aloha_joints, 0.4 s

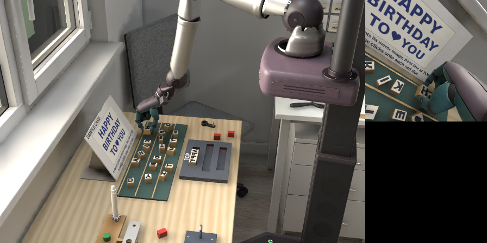R joints 15 83 1 86 -27 -26 6, 578 -69 49, 0 0 -100, 99 12 0, 11, tips 15 29 124, 16 65 125, 6 44 63, -10 41 57, -22 41 51. Torso joints 909. Base. Camera 11 1352 986, 25 -82 -51, -96 -29 0
[0.257, 1.449, 0.025, 1.493, -0.474, -0.453, 0.113, 0.11, 0.015, 0.029, 0.124, 0.016, 0.065, 0.125, 0.006, 0.044, 0.063, -0.010, 0.041, 0.057, -0.022, 0.041, 0.051, 0.909, 0.000, 0.000, 0.000]

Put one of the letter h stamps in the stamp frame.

[0.229, 1.356, -0.018, 1.733, -0.402, -0.601, 0.060, 0.00, 0.016, 0.041, 0.121, 0.017, 0.053, 0.121, 0.006, 0.045, 0.063, -0.010, 0.043, 0.056, -0.021, 0.041, 0.051, 0.909, 0.000, 0.000, 0.000]
